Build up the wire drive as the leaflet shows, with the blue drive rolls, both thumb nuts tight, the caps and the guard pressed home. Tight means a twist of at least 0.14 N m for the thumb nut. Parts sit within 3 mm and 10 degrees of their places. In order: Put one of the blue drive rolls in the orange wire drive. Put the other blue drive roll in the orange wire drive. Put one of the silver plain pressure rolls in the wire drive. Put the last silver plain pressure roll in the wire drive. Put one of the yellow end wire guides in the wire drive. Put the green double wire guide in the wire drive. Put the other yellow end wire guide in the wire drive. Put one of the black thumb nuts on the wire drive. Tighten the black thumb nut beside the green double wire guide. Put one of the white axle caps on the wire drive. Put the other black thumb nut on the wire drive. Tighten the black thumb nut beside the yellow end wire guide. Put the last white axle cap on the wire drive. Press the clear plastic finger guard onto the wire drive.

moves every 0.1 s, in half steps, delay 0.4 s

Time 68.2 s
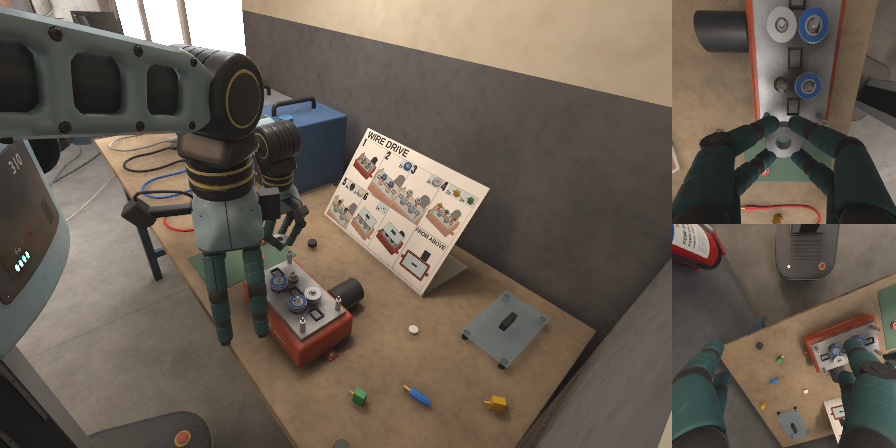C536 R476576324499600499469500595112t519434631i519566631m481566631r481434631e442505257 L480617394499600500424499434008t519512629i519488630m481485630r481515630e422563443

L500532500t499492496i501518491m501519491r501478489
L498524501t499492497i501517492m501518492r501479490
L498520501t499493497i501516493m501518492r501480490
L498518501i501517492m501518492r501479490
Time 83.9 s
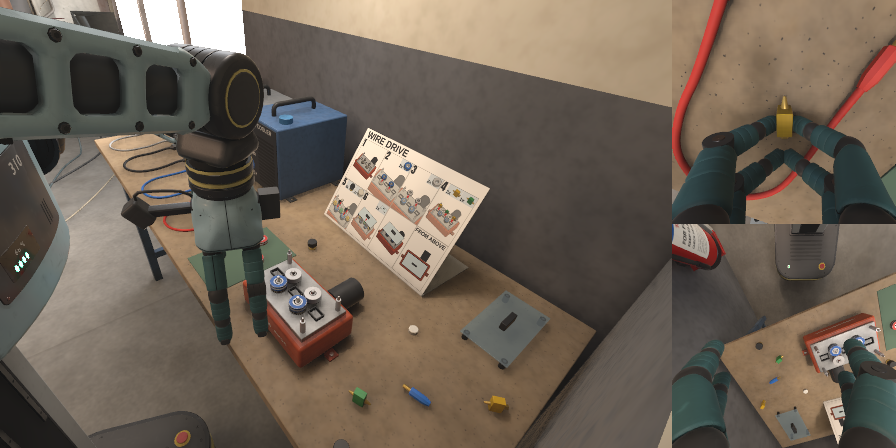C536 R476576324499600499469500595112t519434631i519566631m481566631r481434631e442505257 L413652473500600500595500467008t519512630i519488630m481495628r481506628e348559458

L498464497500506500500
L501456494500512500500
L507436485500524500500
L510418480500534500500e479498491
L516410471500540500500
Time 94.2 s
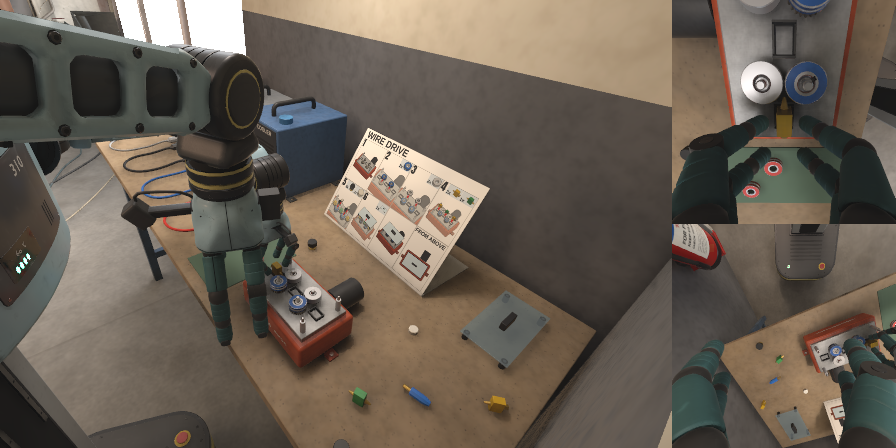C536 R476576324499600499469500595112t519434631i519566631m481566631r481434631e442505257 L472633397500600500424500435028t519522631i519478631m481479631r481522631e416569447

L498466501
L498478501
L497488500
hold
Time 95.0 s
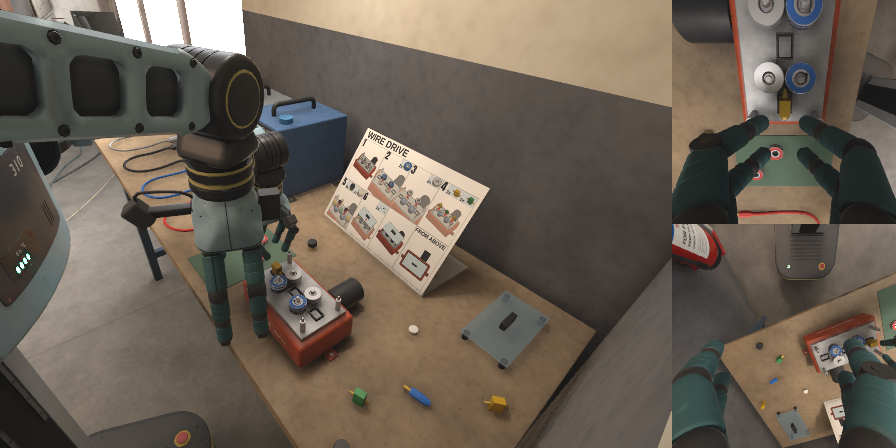C536 R476576324499600499469500595112t519434631i519566631m481566631r481434631e442505257 L472622397500600500424500435028t519522631i519478631m481479631r481522631e415565448

L491472504500478500500
L487460507500470500500
L483450510500464500500
L481444511500462500500
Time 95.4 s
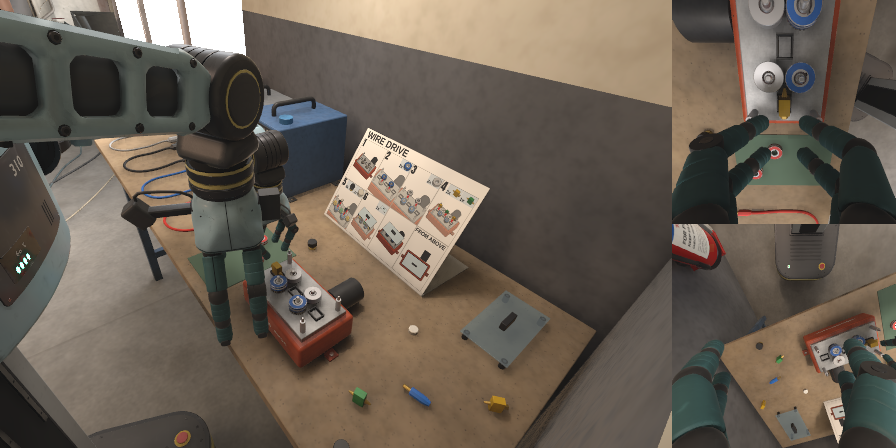C536 R476576324499600499469500595112t519434631i519566631m481566631r481434631e442505257 L472621397500600500426500433028t519522631i519478631m481479631r481522631e415565448

L481444514500460500500
L482446513500462500500
L484450512500466500500
L487458509501470502500
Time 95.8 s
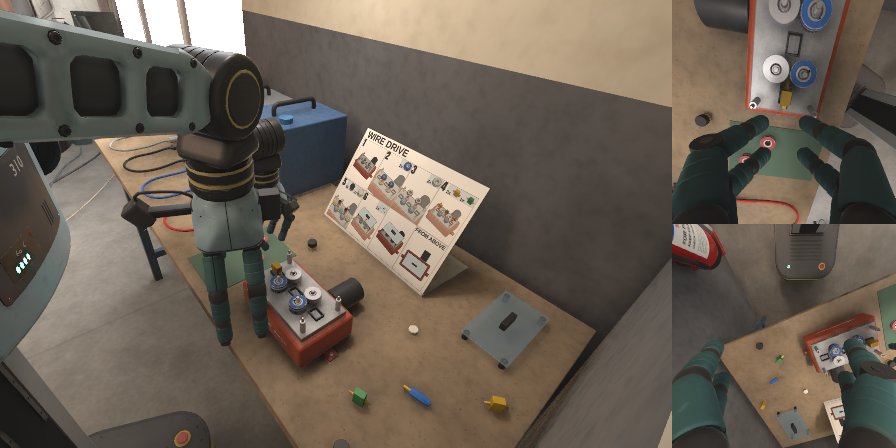C536 R476576324499600499469500595112t519434631i519566631m481566631r481434631e442505256 L470614399500600500439500421028t519522631i519478631m481479631r481522631e413562450

L492468506501478502500
L495476504501484502500
L497486502500490500500
hold
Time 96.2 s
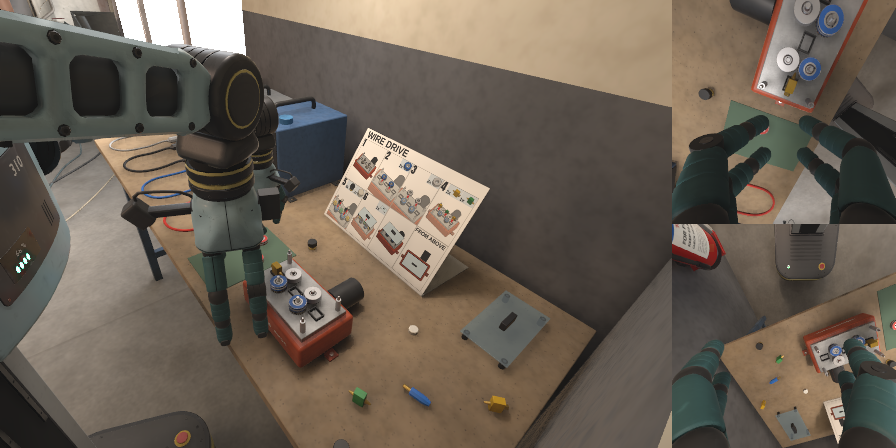C536 R476576324499600499469500595112t519434631i519566631m481566631r481434631e442505257 L467606401500600500456500410028t519522631i519478631m481479631r481522631e411559452

hold
hold
B500500501
B503500509
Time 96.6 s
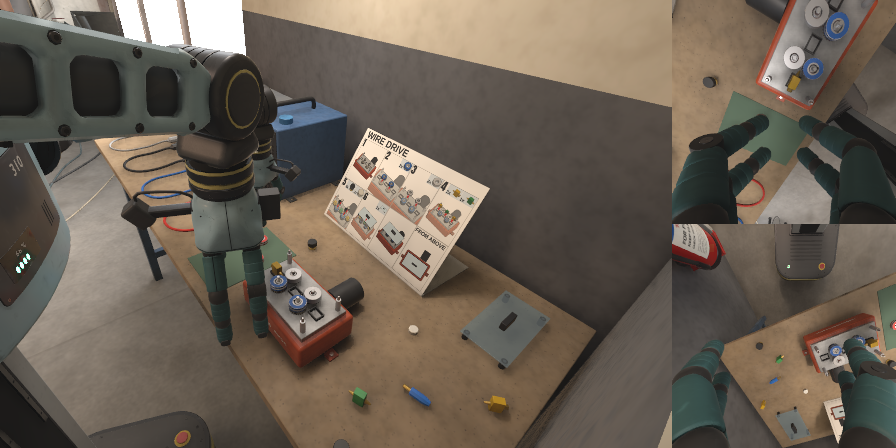C536 R476576324499600499469500595112t519434631i519566631m481566631r481434631e442505257 L467603401500600500462500407028t519522631i519478631m481479631r481522631e411558452

B509500523
B514500539
B519500552
B523500561
B525501566
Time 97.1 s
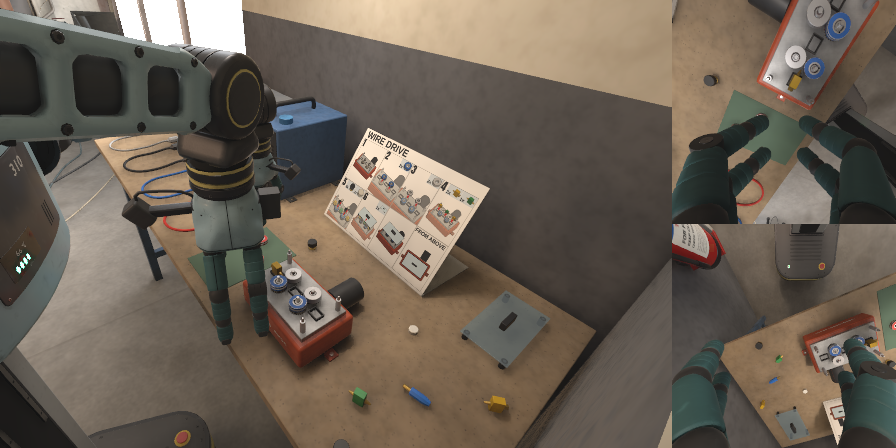C536 R477576326499600500467500595112t519434631i519566631m481566631r481434631e446505259 L466603403500600500465500406028t519522631i519478631m481479631r481522631e408558453

B524501567
B523500564
B520500556
B516501544
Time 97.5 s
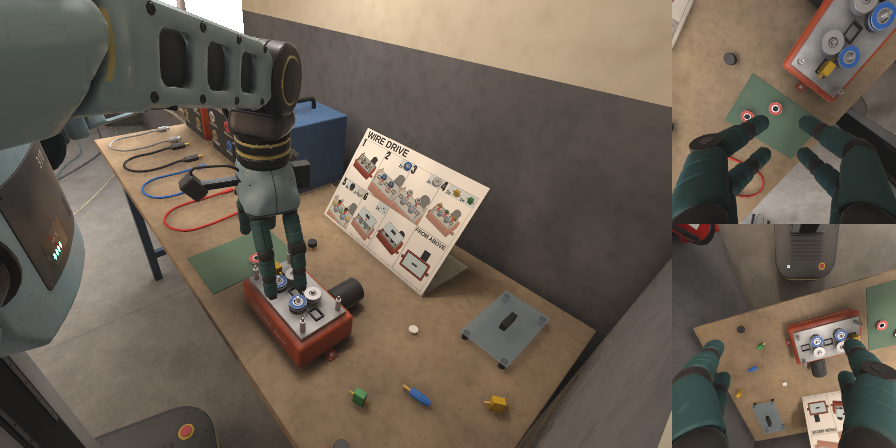C536 R486576346499600499452500588112t519434631i519566631m481566631r481434631e467505277 L462603421500600500481500402028t519522631i519478631m481479631r481522631e395558461

B510500529
L498498497 B504500513
hold
hold
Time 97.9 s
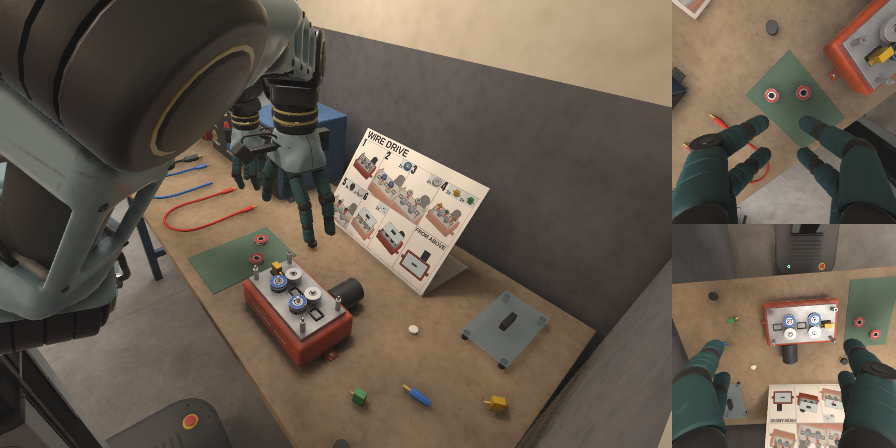C536 R490576370499600499437500578112t519434631i519566631m481566631r481434631e483505296 L453603439500600500499500400028t519522631i519478631m481479631r481522631e381558466

hold
hold
hold
hold
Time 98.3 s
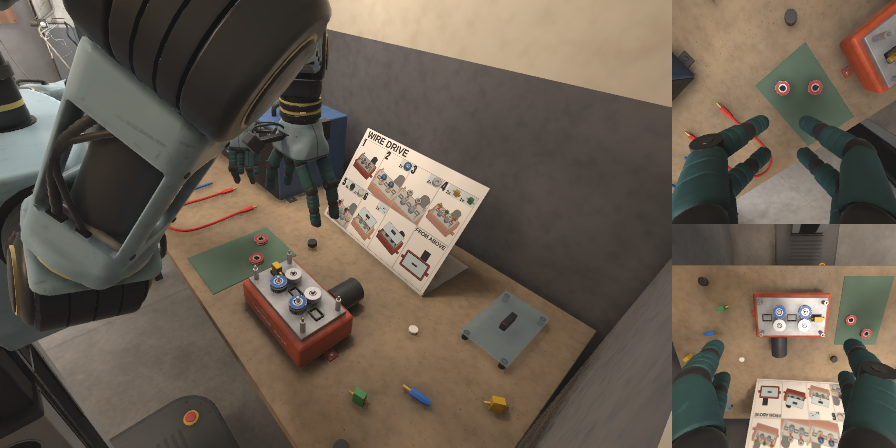C536 R490576375499600499434500575112t519434631i519566631m481566631r481434631e485505299 L451603442500600500503500400028t519522631i519478631m481479631r481522631e379558466

hold
R500502493500494500500
R505508489500486500500e520518490
R510520480500476500500e536532481
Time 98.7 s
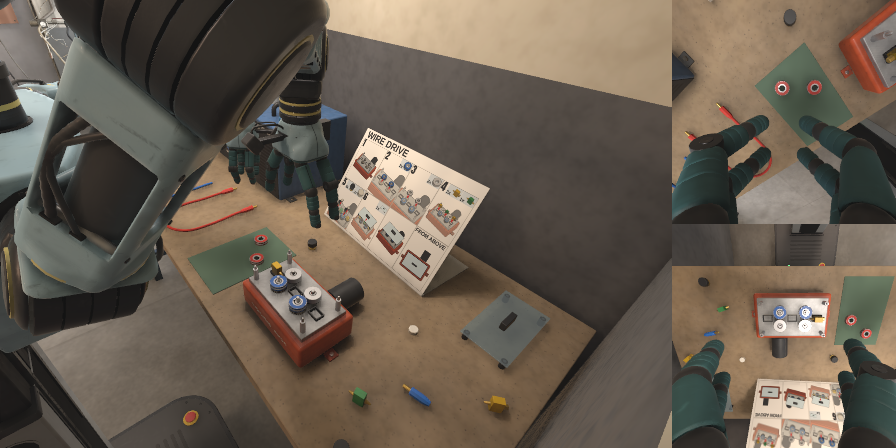C536 R490576374499600499434500575112t519434631i519566631m481566631r481434631e485505299 L451603442500600500503500400028t519522631i519478631m481479631r481522631e379558466

R513530473500466500500e547546473
R515536467500458500500e548552468
R515536467500456500500
R517536468500454500500
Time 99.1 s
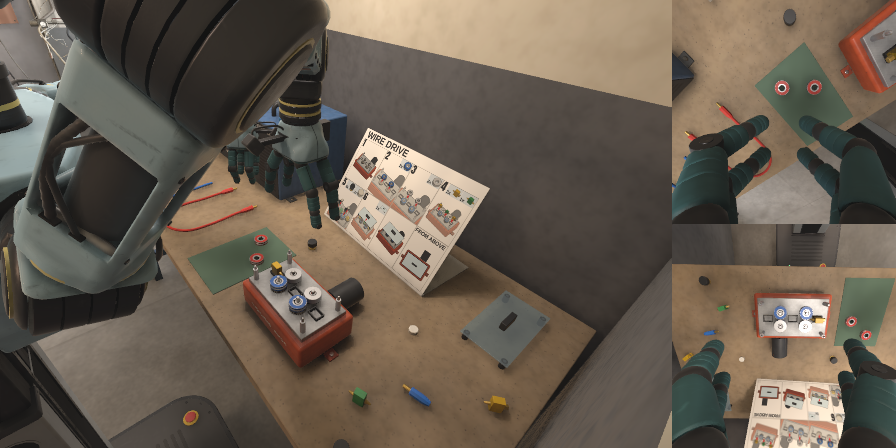C536 R490576374499600499432500573112t519434631i519566631m481566631r481434631e486506298 L451603442500600500503500400028t519522631i519478631m481479631r481522631e379558466

R518536470500454500500
R518538470500454500500e523538474
R518538470500454500500
R519538469499454498500
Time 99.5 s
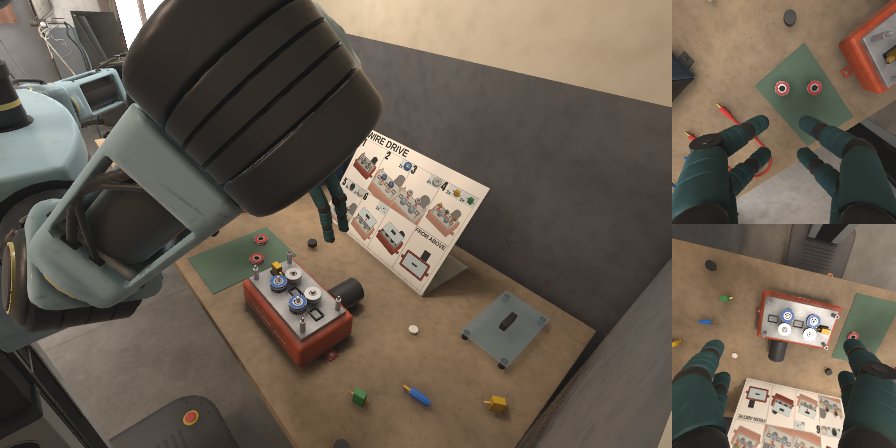C536 R493582369499600499417500555112t519434631i519566631m481566631r481434631e494515292 L451603442500600500503500400028t519522631i519478631m481479631r481522631e379558466

R521538468499454498500
R521534468500454497500
R519534469500454500500
R519534469500454500500
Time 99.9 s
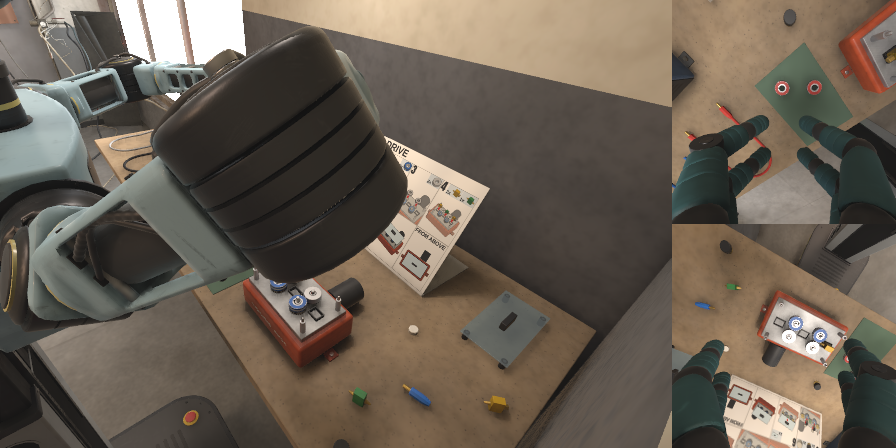C536 R496588364499600499405499532112t519434631i519566631m481566631r481434631e497521288 L451603442500600500503500400028t519522631i519478631m481479631r481522631e379558466

R519536469500454500500
R518536467500454500500
R517536465499456498500
R517536465500456497500
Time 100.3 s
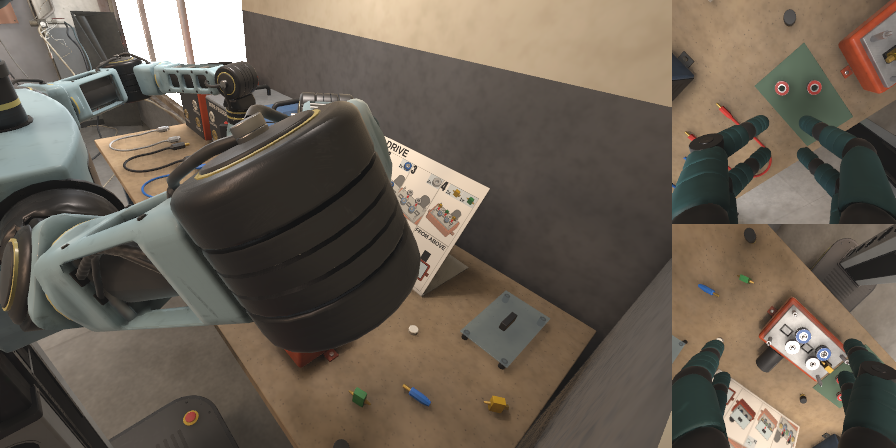C536 R500594359500600499400500506112t519434631i519566631m481566631r481434631e499527283 L451603442500600500503500400028t519522631i519478631m481479631r481522631e379558466

R518536467500454497500
R518534467500454500500
R517534468500454500500
R515534469500454500500
